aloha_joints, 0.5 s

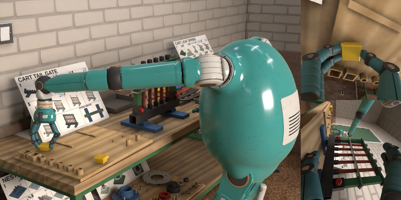R joints 68 79 -124 115 46 71 -10, 287 -174 963, 23 95 21, -23 -16 96, 126, tips 0 -75 146, 12 74 147, -12 74 147. L joints 78 52 -79 22 -87 82 -172, 562 542 887, -5 13 -99, -93 -37 0, 34, tips 0 26 145, 12 -25 146, -12 -25 146. Torso joints 487. Base. Camera -721 1568 1523, 58 -77 -28, -80 -60 -1
[1.369, 0.911, -1.374, 0.388, -1.527, 1.425, -3.005, 0.27, 0.000, 0.026, 0.145, 0.012, -0.025, 0.146, -0.012, -0.025, 0.146, 1.192, 1.381, -2.172, 2.008, 0.796, 1.235, -0.176, 1.00, 0.000, -0.075, 0.146, 0.012, 0.074, 0.147, -0.012, 0.074, 0.147, 0.487, 0.000, 0.000, 0.000]

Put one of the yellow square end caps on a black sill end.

[1.382, 1.003, -1.369, 0.552, -1.522, 1.454, -2.930, 0.16, 0.000, 0.007, 0.138, 0.012, -0.012, 0.142, -0.012, -0.011, 0.142, 1.191, 1.381, -2.172, 2.008, 0.796, 1.235, -0.176, 1.00, 0.000, -0.075, 0.146, 0.012, 0.074, 0.147, -0.012, 0.074, 0.147, 0.487, 0.000, 0.000, 0.000]
